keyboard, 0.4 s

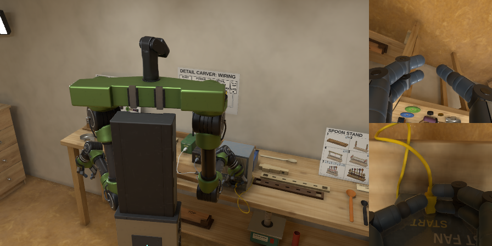R 293 1144 1606, 8 99 7, -95 6 29, 5, tips 0 -12 127, 12 10 130, -12 12 130. L -538 1043 1574, 1 95 31, -100 0 4, 15, tips 0 17 145, 12 -16 146, -12 -16 146. Base. Camera 2030, 0 42 91, 100 0 0

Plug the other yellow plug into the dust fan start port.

R> z2 thumb 0 -12 5 index 0 11 3 middle 0 10 3
